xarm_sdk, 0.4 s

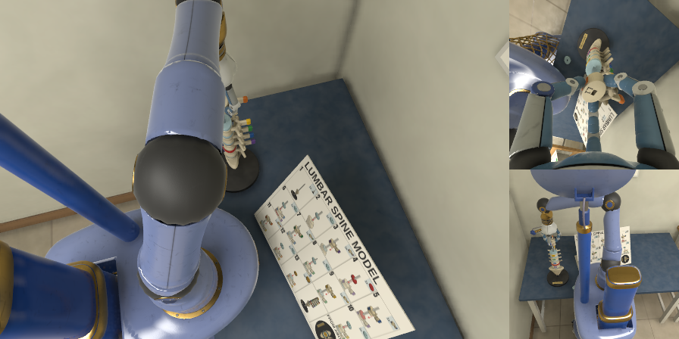R 231 330 367, 1 0 -100, 100 -4 1, 34, tips 0 -23 145, 23 11 145, -24 12 145. Base. Camera 208 -142 1001, 8 41 -91, 97 -25 -3
arm.set_servo_cartesian([231.1, 330.2, 367.2, 179.4, 0.2, 88.0])
arm.set_gripper_position(205)
arm.move_thumb(0.0, -23.3, 144.6)
arm.move_index(23.0, 11.4, 145.4)
arm.move_middle(-23.5, 12.0, 145.3)
base.move(0.0, 0.0, 0.0)

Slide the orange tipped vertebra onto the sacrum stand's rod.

arm.set_servo_cartesian([230.5, 330.8, 358.0, 179.4, 0.1, 88.1])
arm.set_gripper_position(116)
arm.move_thumb(0.0, -22.0, 144.3)
arm.move_index(13.8, 9.4, 142.4)
arm.move_middle(-14.6, 9.8, 142.3)
base.move(0.0, -0.1, 0.0)
